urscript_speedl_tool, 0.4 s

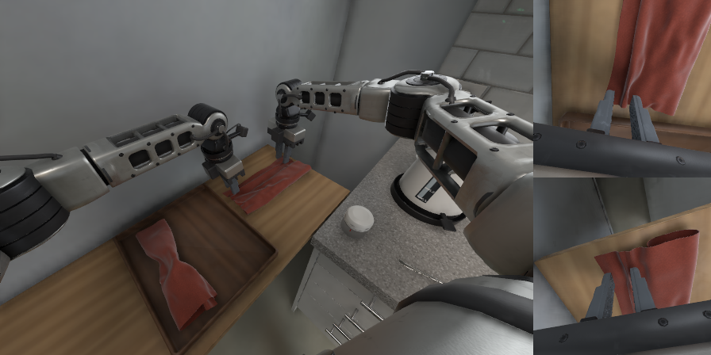R 52 416 513, -5 100 -3, 66 1 -75, 23. L -97 407 373, 9 99 8, 66 0 -75, 22. Base. Head -22 45. Camera 444, 0 71 71, 100 0 0

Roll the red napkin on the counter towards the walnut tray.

speedl(in_tool([-0.007, 0.002, -0.056, -0.02, 0.02, 0.00]), a=5) # right
rq_move(192) # right
speedl(in_tool([-0.068, 0.029, -0.108, -0.03, -0.08, 0.34]), a=5) # left
rq_move(185) # left
set_base([0.000, 0.000, 0.000])
set_head([0.00, 0.00])
